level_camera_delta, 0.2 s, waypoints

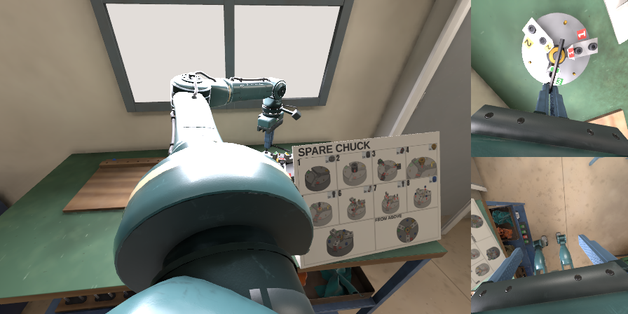R 451 155 -81, 0 100 0, 18 0 -98, 110. L 127 364 631, 1 100 1, -60 1 -80, 5. Base. Head 80 34. Camera 488, 0 56 83, 100 0 0

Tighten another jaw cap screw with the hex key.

R500500500 L511489483500480500495 B500500500 E500500
